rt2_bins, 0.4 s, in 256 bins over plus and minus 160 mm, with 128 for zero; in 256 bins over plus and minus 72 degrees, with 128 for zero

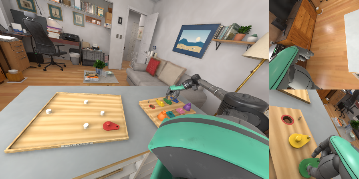R 230 -760 78, 1 -1 -100, 97 25 1, 12, tips 14 28 124, 15 66 126, 6 43 72, -10 40 63, -21 39 57. L 447 219 385, 0 0 -100, -100 0 0, 96, tips 15 12 123, 21 -106 124, 4 -106 125, -13 -107 122, -28 -104 102. Base. Head -55 20. Camera 178 -77 415, 43 -77 -47, -79 -57 21

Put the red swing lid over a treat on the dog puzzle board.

0 153 194 135 128 128 162 223 128 128 128 128 128 128 128 128 129 128 128 130 128 128 128 128 128 128 128 128 128 0 128 128 128 128 128 128 128 128 128 128 128 128 128 128 128 128 128 128 128 128
